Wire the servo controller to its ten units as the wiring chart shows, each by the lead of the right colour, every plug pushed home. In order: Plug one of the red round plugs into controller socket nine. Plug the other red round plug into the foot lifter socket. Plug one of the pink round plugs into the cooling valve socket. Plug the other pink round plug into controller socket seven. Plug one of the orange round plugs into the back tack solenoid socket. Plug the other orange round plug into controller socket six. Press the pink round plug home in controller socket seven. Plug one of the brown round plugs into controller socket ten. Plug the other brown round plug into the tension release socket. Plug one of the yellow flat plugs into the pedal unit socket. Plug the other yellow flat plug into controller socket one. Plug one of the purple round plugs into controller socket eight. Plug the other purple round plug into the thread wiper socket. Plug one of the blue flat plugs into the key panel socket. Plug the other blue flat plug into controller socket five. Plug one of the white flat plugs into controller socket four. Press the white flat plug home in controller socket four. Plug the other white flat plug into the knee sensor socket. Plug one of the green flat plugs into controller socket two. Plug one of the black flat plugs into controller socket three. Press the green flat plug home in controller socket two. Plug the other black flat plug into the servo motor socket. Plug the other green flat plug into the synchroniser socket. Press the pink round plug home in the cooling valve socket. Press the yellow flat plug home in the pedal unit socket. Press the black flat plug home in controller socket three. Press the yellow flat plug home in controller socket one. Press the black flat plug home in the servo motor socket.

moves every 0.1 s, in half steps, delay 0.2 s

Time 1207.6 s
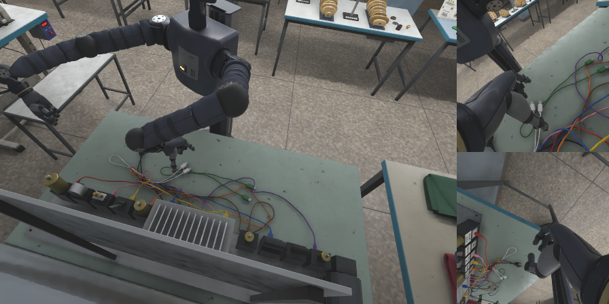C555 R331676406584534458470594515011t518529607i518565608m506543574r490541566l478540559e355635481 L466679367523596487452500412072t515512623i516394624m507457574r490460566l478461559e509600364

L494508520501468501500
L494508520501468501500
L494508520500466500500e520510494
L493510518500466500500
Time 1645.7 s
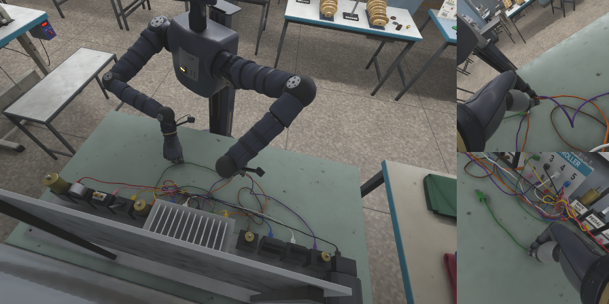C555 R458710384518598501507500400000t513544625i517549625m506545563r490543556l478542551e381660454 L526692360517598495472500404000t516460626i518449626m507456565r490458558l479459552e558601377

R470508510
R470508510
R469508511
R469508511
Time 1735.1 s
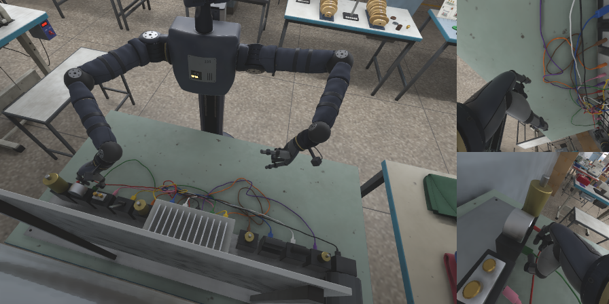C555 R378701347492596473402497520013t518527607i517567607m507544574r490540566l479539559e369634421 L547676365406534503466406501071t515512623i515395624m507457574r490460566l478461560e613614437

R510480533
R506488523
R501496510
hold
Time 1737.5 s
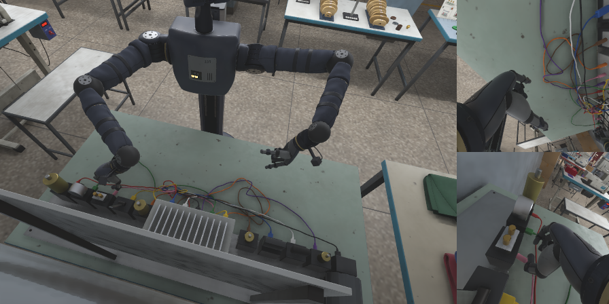C555 R397699343491597476406499534013t518527607i517567607m507544574r490540566l479539560e383635410 L547676365406534503466406501071t515512623i515395624m507457574r490460566l478461560e613614437

R504502496
hold
hold
hold
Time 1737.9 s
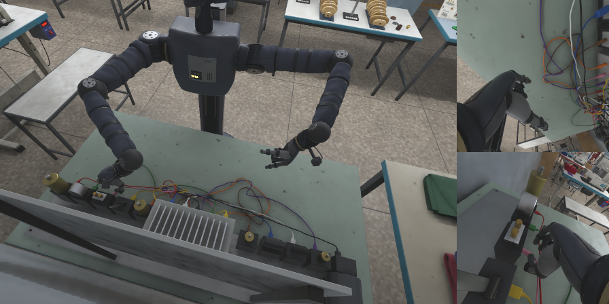C555 R399700341491597476406500535013t518527607i517567607m507544574r490540566l479539560e385636409 L547676365406534503466406501071t515512623i515395624m507457574r490460566l478461560e613614437

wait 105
R500502500500502500500
R503504500
R503508500500504500500
R501510499
R501510499500504500500
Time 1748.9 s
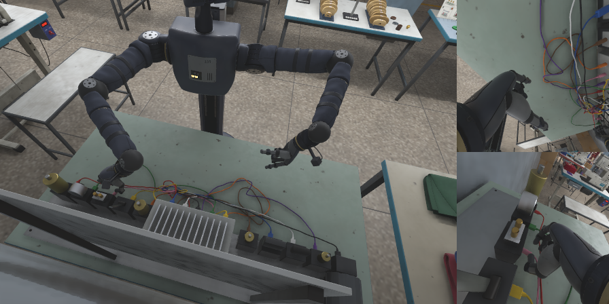C555 R399700341491597476407500536013t518527607i517567607m507544574r490540566l479539560e386637409 L547676365406534503466406501071t515512623i515395624m507457574r490460566l478461560e613614437

R503510497500506500500
R504512499
R503512500500504500500
R501512501
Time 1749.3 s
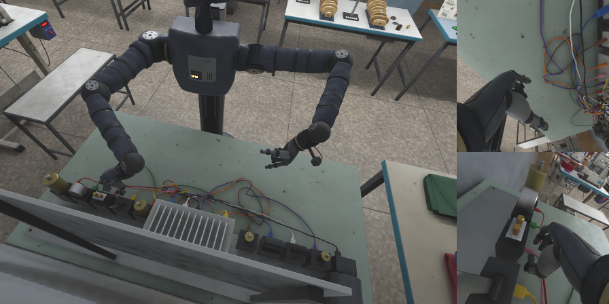C555 R400703341490597476408500539013t518527607i517567607m507544574r490540566l479539560e388638408 L547676365406534503466406501071t515512623i515395624m507457574r490460566l478461560e613614437

R500512500500502500500
R500512500
R500512500
R499510501
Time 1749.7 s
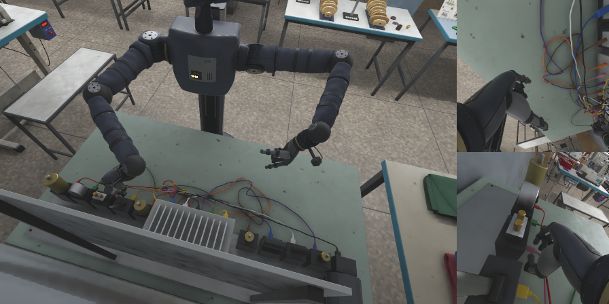C555 R400706341490597477409500541013t518527607i517567607m507544574r490540566l479539560e389640407 L547676365406534503466406501071t515512623i515395624m507457574r490460566l478461560e613614437

R499508501
R500506500
hold
R500502500
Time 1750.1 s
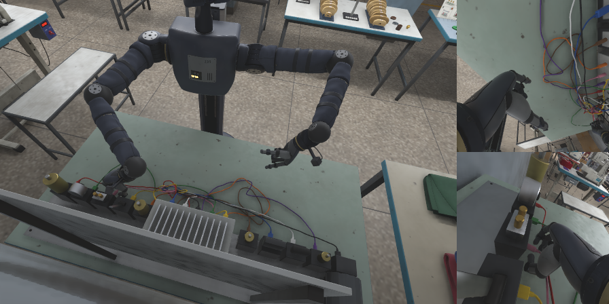C555 R400707341490597476409500541013t518527607i517567607m507544574r490540566l479539560e389641407 L547676365406534503466406501071t515512623i515395624m507457574r490460566l478461560e613614437

hold
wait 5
Rt500505500i501495501
hold
Ri501495500
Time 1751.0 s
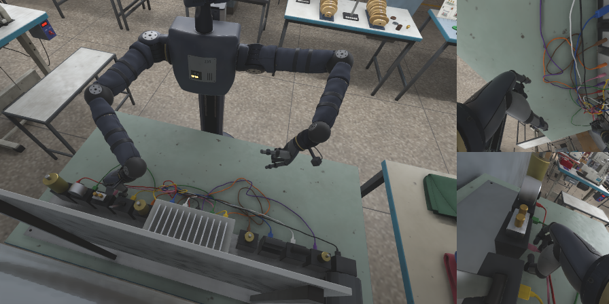C555 R400708341490597477409500541013t518527607i517566607m507544574r490540566l479539560e389641407 L547676365406534503466406501071t515512623i515395624m507457574r490460566l478461560e613614437

Rt500502500i501494500
Ri500495500
Rt500502500i500499500
Rt500503500
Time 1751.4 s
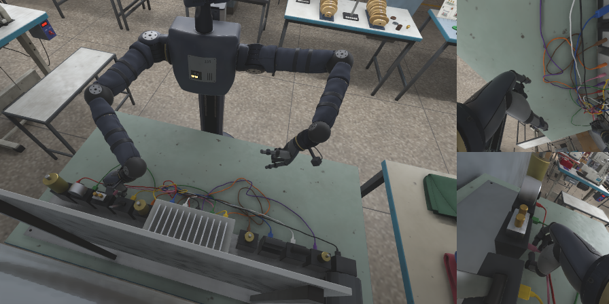C555 R400708341489597477409500541004t518532607i519560609m507544574r490540566l479539560e389641407 L547676365406534503466406501071t515512623i515395624m507457574r490460566l478461560e613614437

Rt500502500i500501499
Rt500505497i501491496m500500499r500500498l500500499
Rt501512493i503484492m500500497r500500497l500500497
Rt502517489i504481488r500500497
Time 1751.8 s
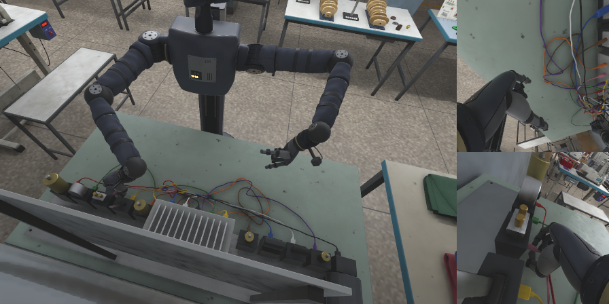C555 R400708341490597476409500541002t518535607i518559608m507544574r490540566l479539560e389641407 L547676365406534503466406501071t515512623i515395624m507457574r490460566l478461560e613614437

Rm500500497r500500497l501500497
Rt502517490i504482489m500500497r500500497
Rm500500497r500500497l501501498
Rm500500497r500500497l500500498
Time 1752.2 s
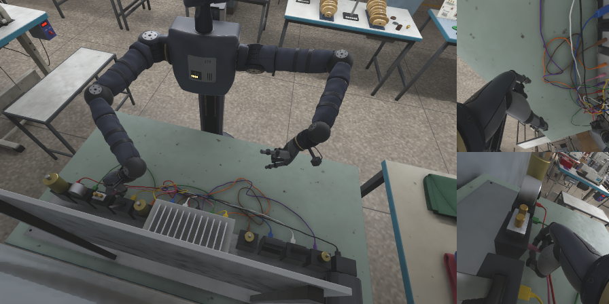C555 R400708341489597477409500541000t518536605i519557607m507544570r490540562l479539556e389641407 L547676365406534503466406501071t515512623i515395624m507457574r490460566l478461560e613614437

hold
Ri504482488m500500497r500501497l500500498
hold
Rm500500497l500501498
hold
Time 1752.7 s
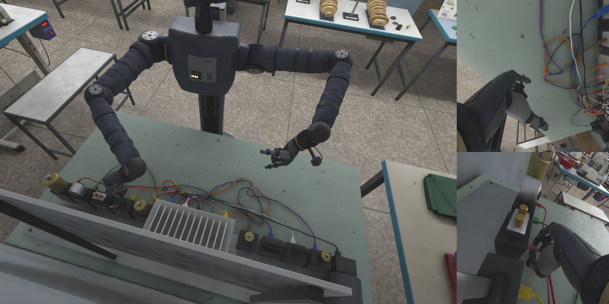C555 R400708341489597477409500541000t518536606i518557608m507544566r490540558l479539553e389641407 L547676365406534503466406501071t515512623i515395624m507457574r490460566l478461560e613614437

Rm500501498r499501499l500501499
hold
hold
Rr500502499l500501499
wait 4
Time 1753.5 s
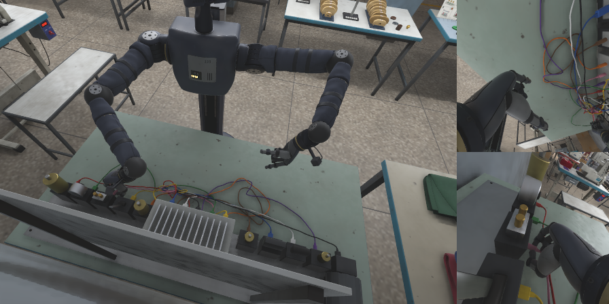C555 R400708341490597476409500541000t518536606i518557608m507545563r490543556l478542550e389641407 L547676365406534503466406501071t515512623i515395624m507457574r490460566l478461560e613614437

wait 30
R500498500500496500500
R497500500500494500500
R497500500500492500500
R497500500499492501500
R494500500500490500500
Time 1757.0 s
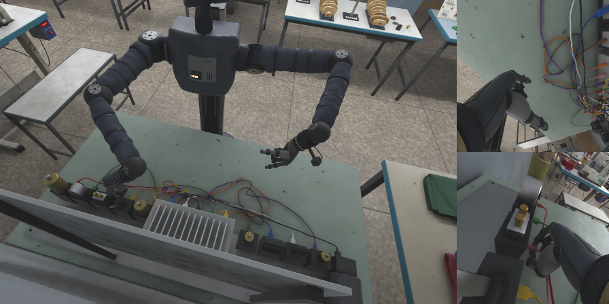C555 R400708341490597476408500538000t518536606i518557608m507545563r490543556l478542550e388640408 L547676365406534503466406501071t515512623i515395624m507457574r490460566l478461560e613614437

R494500500500490500500
R494500500500490500500
R494500500500490500500
R493500499500490500500
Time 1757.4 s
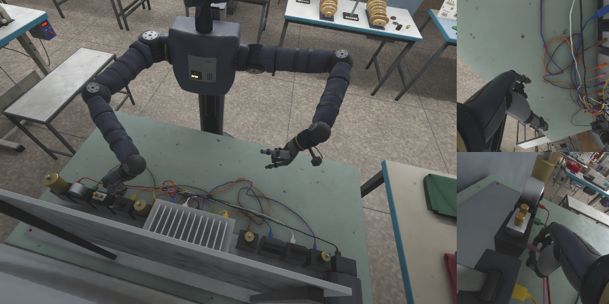C555 R399708341492597475405500532000t518536606i519557608m507545563r490543556l478542550e386640409 L547676365406533503467406501071t515512623i515395624m507457574r490460566l478461560e613614437

R493498499500490500500
R493498499500492500500
R493500499500494500500
R493500499
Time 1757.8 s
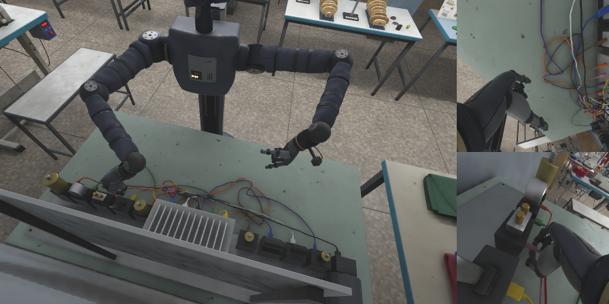C555 R399708341493597475403500525000t519535606i519556607m507545563r490543556l478542550e384639410 L547676365406533503467406501071t515512623i515395624m507457574r490460566l478461560e613614437

hold
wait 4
R493500496
R492500494
R492500491
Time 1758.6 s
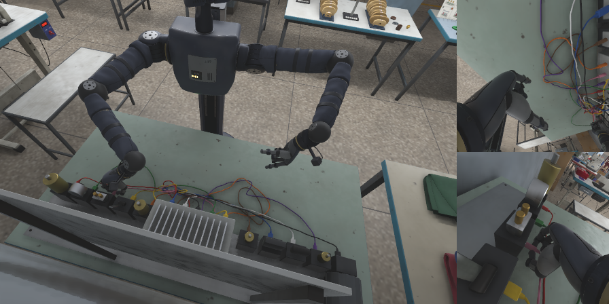C555 R399708341494597475403500523000t519535606i519556607m507545563r490543556l478542550e383639410 L547676365406533503467406501071t515512623i515395624m507457574r490460566l478461560e613614437

R492500489
hold
R492500489
R490500487
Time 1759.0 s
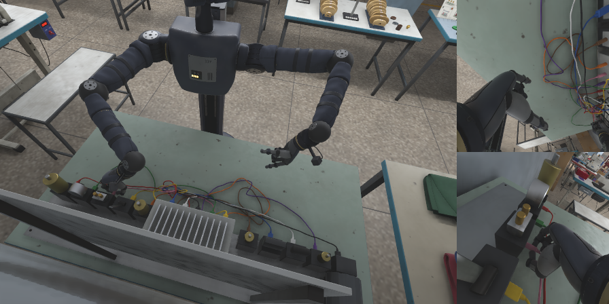C555 R399708341494597475403500523000t518535606i519556607m507545563r490543556l478542550e384639410 L547675366406533503467406501071t515512623i515395624m507457574r490460566l478461560e613614437

hold
R493500487
hold
hold
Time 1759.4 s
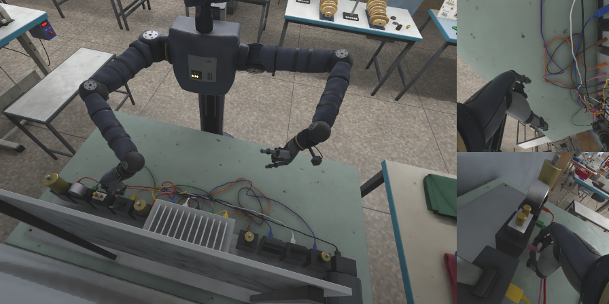C555 R398708341494597475403500523000t517535606i519556607m507545563r490543556l478542550e384639410 L547675366406533503467406501071t515512623i515395624m507457574r490460566l478461560e613614437

R494498489
R494498489
hold
R494500489
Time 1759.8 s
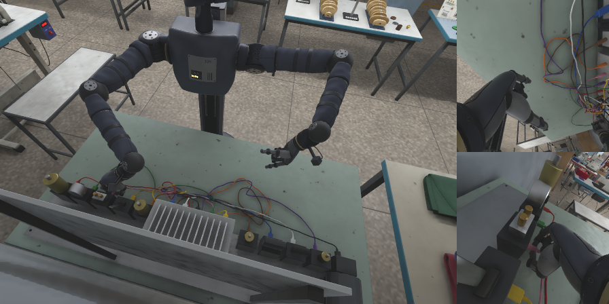C555 R398708340494597475403500523000t517535606i519556607m507545563r490543556l478542550e384639410 L547675365406533503467406501071t515512623i515395624m507457574r490460566l478461560e613614437

R493500487
hold
hold
hold
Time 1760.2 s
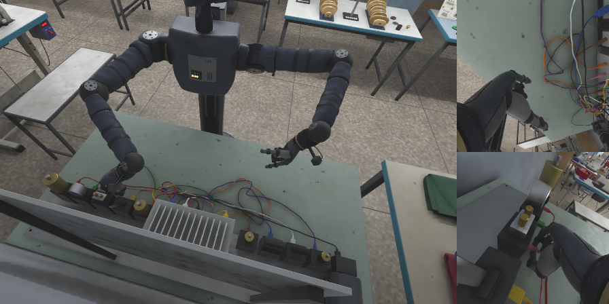C555 R398708340494597475403500523000t516535605i519556607m507545563r490543556l478542550e384639410 L547675366406533503467406501071t515512623i515395624m507457574r490460566l478461560e613614437

R493498487
hold
hold
hold
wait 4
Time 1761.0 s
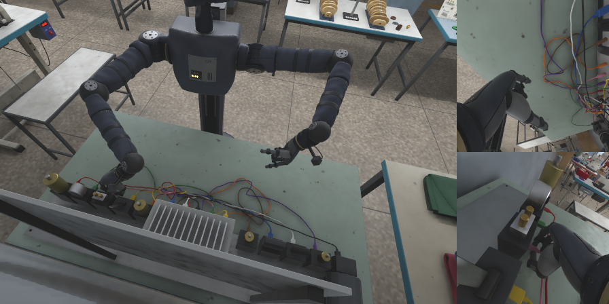C555 R398708340494597475403500523000t516535605i519556607m507545563r490543556l478542550e384639410 L547675366406533503467406501071t515512623i515395624m507457574r490460566l478461560e613614437

hold
hold
hold
hold
Rt505518490i504484490
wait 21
Rt506518489
hold
hold
hold
hold
hold
hold
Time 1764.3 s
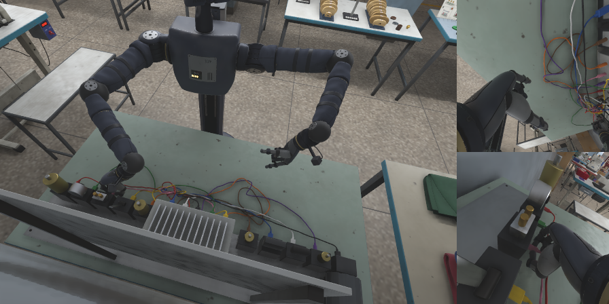C555 R398708340494597475403500523000t517535605i519556607m507545563r490543556l478542550e384639410 L547675366406533503467406501071t515512623i515395624m507457574r490460566l478461560e613614437

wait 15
R496498490
R496498496
R497498500
R499496504
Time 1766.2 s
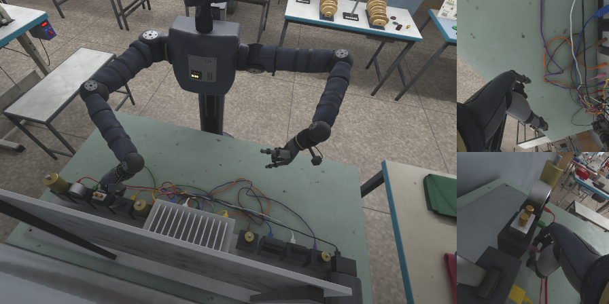C555 R398708340494597475403500523000t518535605i519556607m507545563r490543556l478542550e384639410 L547675365406533503467406501071t515512623i515395624m507457574r490460566l478461560e613614437

R499496507
R499496507
R500498508
R499498507
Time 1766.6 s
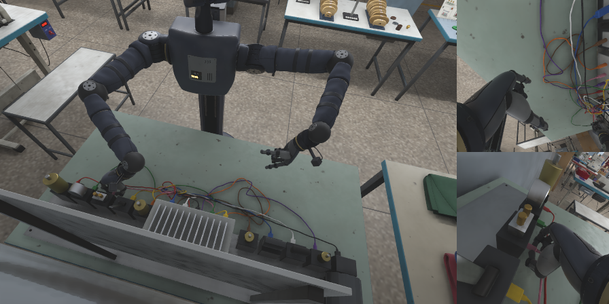C555 R398708341494596474403500523000t520535605i519556607m507545563r490543556l478542550e383639410 L547676365406534503466406501071t515512623i515395624m507457574r490460566l478461560e613614437

hold
hold
R499498504
hold
R497498506500500500500
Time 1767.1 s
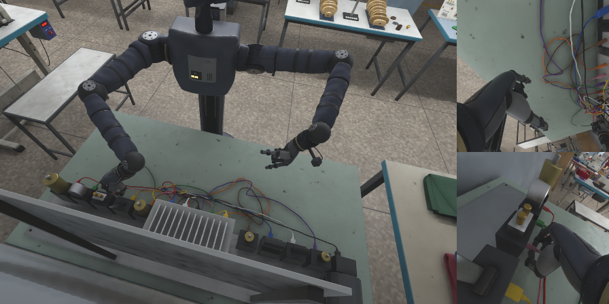C555 R398708341494597475403500523000t520535605i519556607m507545563r490543556l478542550e383639410 L547676365406534503466406501071t515512623i515395624m507457574r490460566l478461560e613614437

hold
hold
hold
hold
hold
hold
hold
hold
hold
hold
Rt501518490
hold
hold
hold
R497498506
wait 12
Rt500518489i504484489
hold
hold
hold
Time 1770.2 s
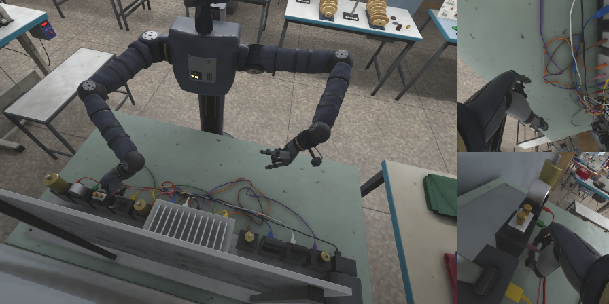C555 R398708341494597475403500522000t520535606i519556607m507545563r490543556l478542550e383639411 L547676365406534503466406501071t515512623i515395624m507457574r490460566l478461560e613614437

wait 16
Rt500517491i503484490
R499498504t500509496i502492496
R497498503t500499500i500499500
Rt500498500i499501500
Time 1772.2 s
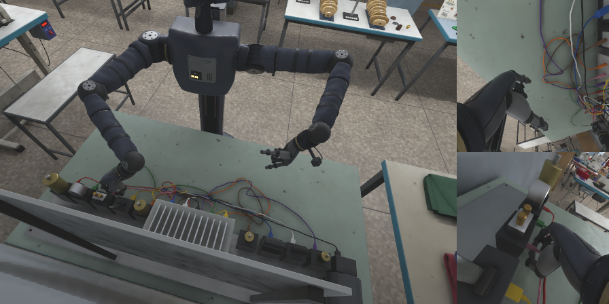C555 R398708341494597475403500523000t519535606i519556608m507545563r490543556l478542550e383639410 L547676365406534503466406501071t515512623i515395624m507457574r490460566l478461560e613614437

Rt500498499i499502499
R499496501t500497500i499503499
R499492501t499493500i499509499m500499503r500498502l500499502
R500486503t498493500i499508500m500499506r500497504l500499503
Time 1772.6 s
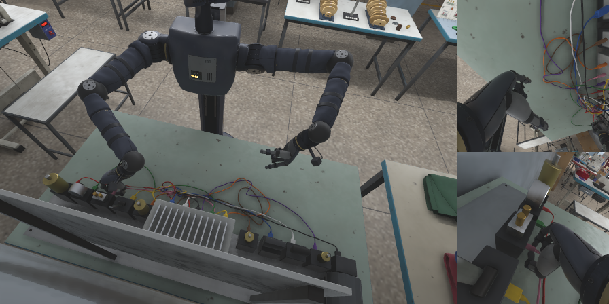C555 R398708341494597475403500523005t520531606i518558608m507545563r490543556l478542550e383639411 L547676365406534503466406501071t515512623i515395624m507457574r490460566l478461560e613614437

R501482504t498496500m500500507r500498506l501498506
R501476504t499501500m500500506l500500504
R501474507m499500505l500500502
R504472510t500502500r500500502l500500502
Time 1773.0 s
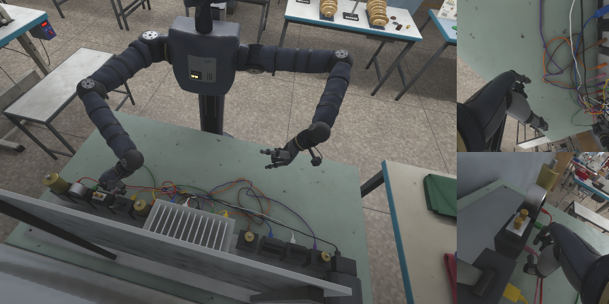C555 R398704341494597475403500523015t518525607i517566608m507544569r490540561l478540555e382637411 L547676365406534503466406501071t515512623i515395624m507457574r490460566l478461560e613614437

R506472511m500500502r500500502
R508478509r500500502
R510484507m500500501r500500502l500500501
Rr500500502
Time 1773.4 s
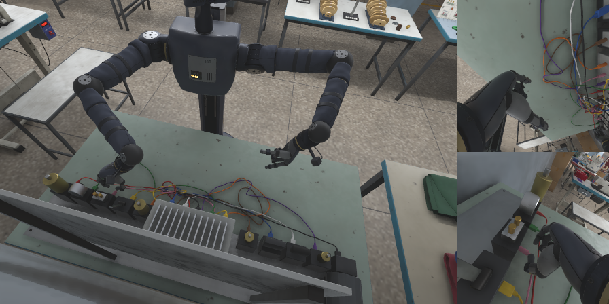C555 R399698343494597475403500523013t518527607i517567608m506544573r490540564l478540558e380634412 L547676365406534503466406501071t515512623i515395624m507457574r490460566l478461560e613614437

R501498501l501499502
hold
hold
hold
hold
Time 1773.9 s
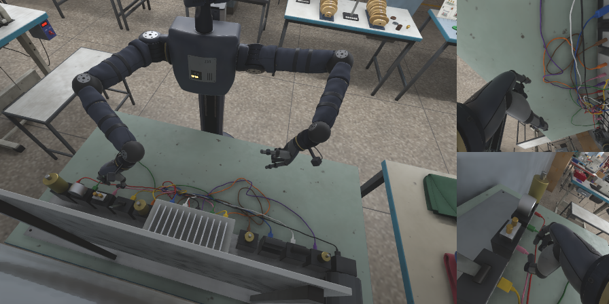C555 R400697344494597475403500523013t518527607i517567608m506543574r490540566l479539560e380633412 L547676365406534503466406501071t515512623i515395624m507457574r490460566l478461560e613614437

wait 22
R507500499503500500500t500499500i500501500
R514500497
R523500494504502499500
R530498493507502499500
R537500492510502499500
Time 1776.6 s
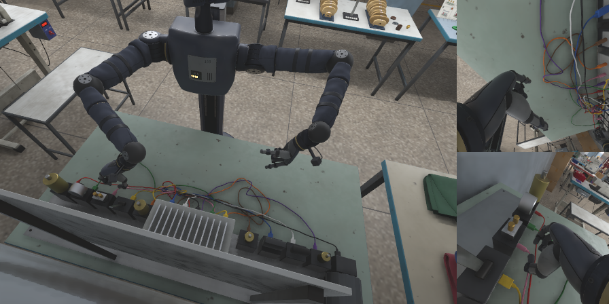C555 R403697344494597477403500523014t518527607i517567608m506544574r490540566l479539560e383634410 L547676365406534503466406501071t515512623i515395624m507457574r490460566l478461560e613614437

R544502490510502496500
R544502488509500497500e544496479 Le500500500
R541502488504500499500e545486478
R535504487503500500500
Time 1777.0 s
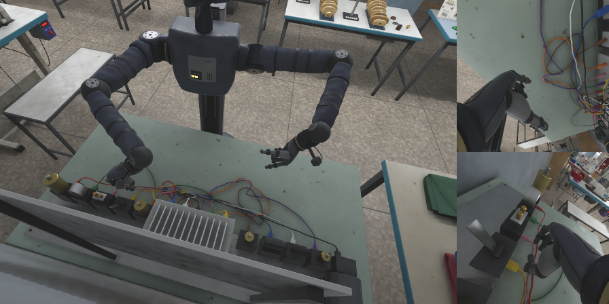C555 R411698342496599484403500524014t518526607i517568608m506544574r490540566l479539560e392634406 L547676365406534503466406501071t515512623i515395624m507457574r490460566l478461560e613614437

R530506490
R521506493
R514502494
R506500497
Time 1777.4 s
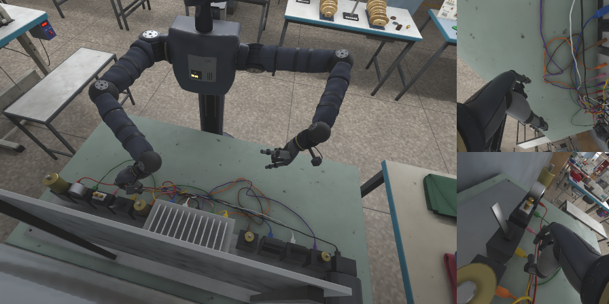C555 R418699339496599485403499524014t518526607i517568608m506544574r490540566l479539560e399633403 L547676365406534503466406501071t515512623i515395624m507457574r490460566l478461560e613614437

hold
hold
hold
hold
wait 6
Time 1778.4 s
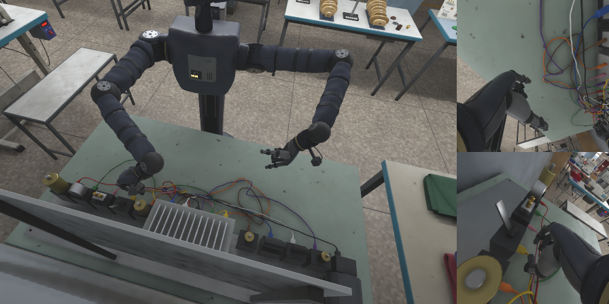C555 R419699339496599485403500524014t518526607i517568608m506544574r490540566l479539560e400634403 L547676365406534503466406501071t515512623i515395624m507457574r490460566l478461560e613614437

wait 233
R500500500
R501502499
R500504497500502500500
R499508496
R497510494499502499500
R499512493499502499500
R499510493
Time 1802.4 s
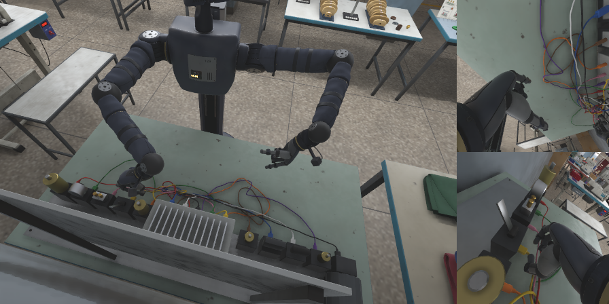C555 R419700338496599485403500525014t518526607i517568608m506544574r490540566l479539560e401635402 L547676365406534503466406501071t515512623i515395624m507457574r490460566l478461560e613614437

R500510494500502500500
R499510496
R500510497500502500500
R499510496500502500500
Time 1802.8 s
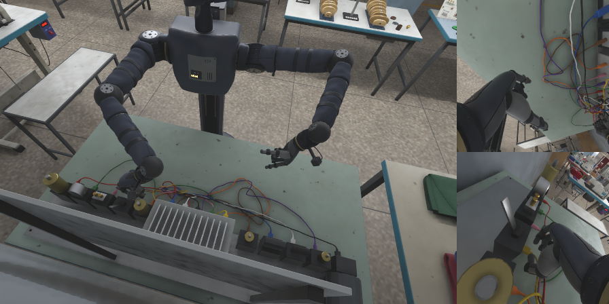C555 R419702337496599485404500527014t518526607i517568608m506544574r490540566l479539560e402636402 L547676365406534503466406501071t515512623i515395624m507457574r490460566l478461560e613614437

R500510497
R500510497
R500510497
R499512499
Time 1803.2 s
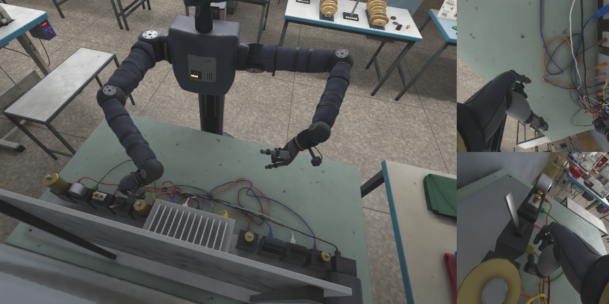C555 R419704336496599485404500528014t518526607i517568608m506544574r490540566l479539560e404637401 L547676365406534503466406501071t515512623i515395624m507457574r490460566l478461560e613614437

R500512500
R500508500
R500504500
R500502500
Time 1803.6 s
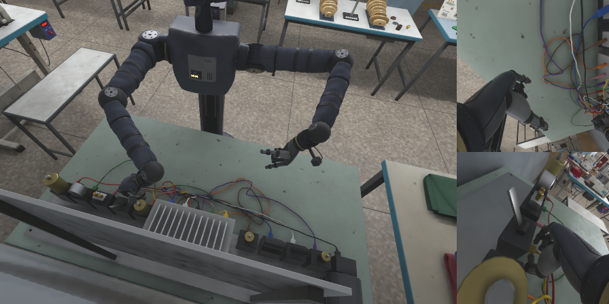C555 R418707336496599485404500528014t518526607i517568608m506544574r490540566l479539560e404639401 L547676365406534503466406501071t515512623i515395624m507457574r490460566l478461560e613614437

hold
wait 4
Rt500505500i500495500
hold
Ri501495500
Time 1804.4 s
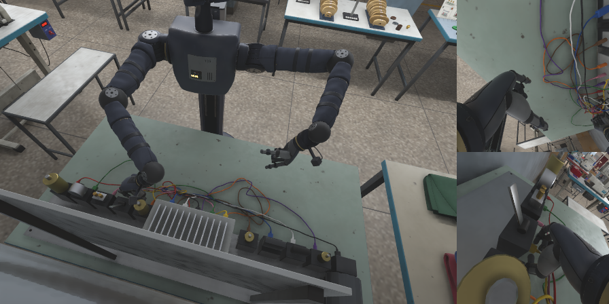C555 R419707336496599485404500528014t518527607i517567608m506544574r490540566l479539560e404639401 L547676365406534503466406501071t515512623i515395624m507457574r490460566l478461560e613614437

Rt500502500i501495500
Ri501495500
Rt500502500i499500500
Rt501505497i501493496m500500499r500500499l500500499
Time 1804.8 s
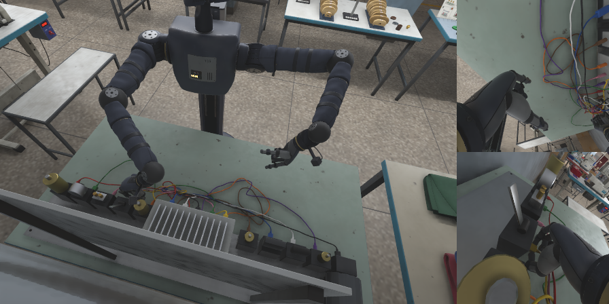C555 R418707336496599485404500528006t518531607i518561608m506543574r490540566l479539560e404639401 L547676365406534503466406501071t515512623i515395624m507457574r490460566l478461560e613614437

Rt502513493i503486492m500500497r500500497l500500497
Rt502519489i504480488l501500497
Rm500500497r500500497
Rm500500497r500500497l501501497
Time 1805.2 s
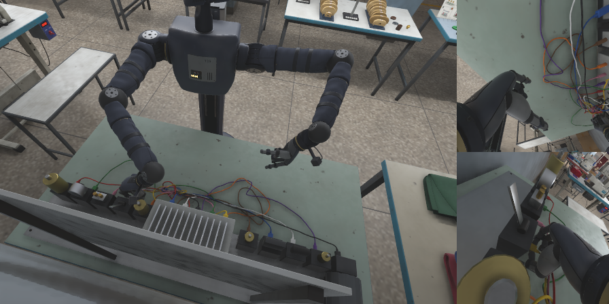C555 R418707336496599485404500528004t518533606i520560608m506544571r490540564l479539557e404639401 L547675365406534503466406501071t515512623i515395624m507457574r490460566l478461560e613614437

Rt502519489i503480487m500500497
Rm500500497r500500497l500500498
Rm500500497r500500497l500500498
hold
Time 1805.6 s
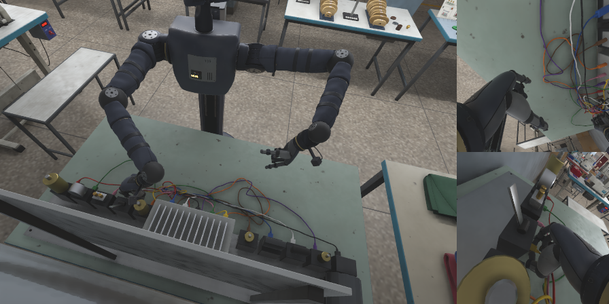C555 R418707336496599485404500528004t518533607i519560609m506544568r490540561l479540554e404639401 L547676365406534503466406501071t515512623i515395624m507457574r490460566l478461560e613614437

Rm500500497r500501497l500501498
hold
hold
Rm500501499r500501499l500501499
R500502503
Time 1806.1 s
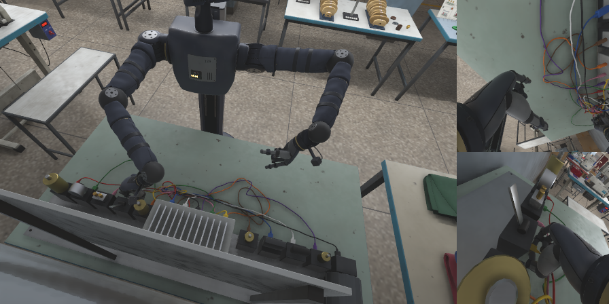C555 R418707336496599485404500528004t518533607i518560609m506544563r490542557l478541551e404639401 L547676365406534503466406501071t515512623i515395624m507457574r490460566l478461560e613614437

hold
Rt502520488m500501499r499501499
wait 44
R500502500
R499502496
R496502490500496500500
